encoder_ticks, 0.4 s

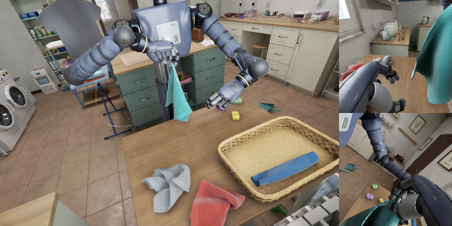R joints 58 57 -44 126 113 -63 -30, 376 -90 343, 0 34 -94, 0 94 34, 0, tips 16 40 124, 25 56 125, 7 55 125, -10 43 56, -22 42 51. L joints 42 23 -37 82 93 -78 -19, 505 24 173, -46 -40 -79, -48 86 -16, 44, tips 15 -18 124, 24 -77 125, 7 -77 125, -10 -40 66, -21 -39 59. Torso joints 816. Base. Camera 1017 -300 584, -78 19 -59, 34 93 -15
2703,2699,1543,3486,3334,1330,1710,0,16,40,124,25,56,125,7,55,125,-10,43,56,-22,42,51,2524,2306,1628,2976,3100,1162,1827,44,15,-18,124,24,-77,125,7,-77,125,-10,-40,66,-21,-39,59,816,0,0,2048

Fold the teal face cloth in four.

2701,2700,1543,3486,3333,1331,1709,0,18,63,113,22,44,120,6,45,119,-10,43,55,-21,41,51,2485,2307,1629,3005,3090,1240,1966,43,15,-18,124,24,-75,125,7,-75,125,-10,-40,67,-22,-39,59,818,0,0,2048
